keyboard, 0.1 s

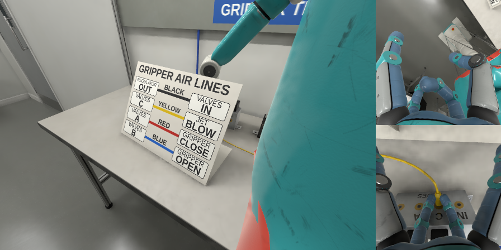R 93 352 557, 7 99 10, -18 -9 98, 96, tips 0 -97 108, 95 0 109, 0 13 126, -15 0 129. L -311 -198 56, 0 100 0, 54 0 84, 50, tips 0 32 123, 73 0 123, 0 -32 123, 17 0 79. Base. Head -57 35. Camera 408, 0 58 81, 100 0 0

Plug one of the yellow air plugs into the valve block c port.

R> x15 L> x1
